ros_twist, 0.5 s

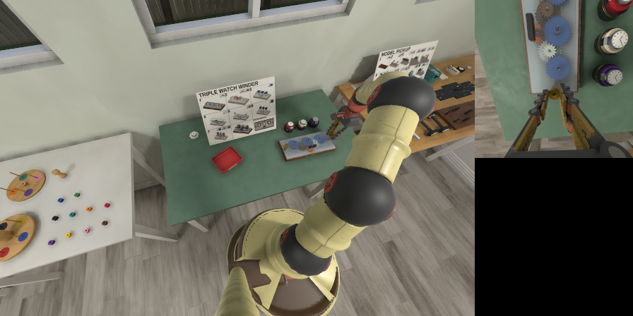R 567 -401 81, 0 -1 -100, 99 14 0, 23. Base. Camera 44 178 887, 47 -4 -88, -9 -100 0

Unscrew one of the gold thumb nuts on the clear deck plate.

twist: {linear: {x: 0.000, y: -0.001, z: -0.005}, angular: {x: 0.00, y: 0.00, z: 0.00}}
gripper: {position: 0.018}
cmd_vel: {linear: {x: 0.000, y: 0.000}, angular: {z: 0.000}}
